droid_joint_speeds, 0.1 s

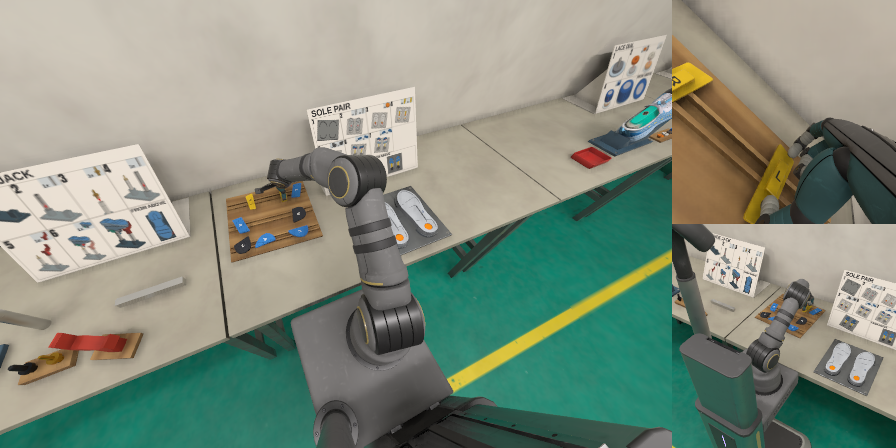R joints 11 48 30 84 -68 30 66, 631 87 18, 0 0 -100, 99 -13 0, 30, tips 13 10 91, 13 69 91, 6 36 62. Torso joints 481. Base. Head -23 54. Camera 7 131 643, 54 -23 -81, -39 -92 0

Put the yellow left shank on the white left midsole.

[-0.01, 0.01, -0.01, 0.00, -0.01, 0.00, 0.01, 0.62, 0.000, 0.000, 0.000, 0.000, 0.000, 0.000, 0.000, 0.000, 0.000, 0.000, 0.000, 0.000, 0.00, 0.00, 0.00]
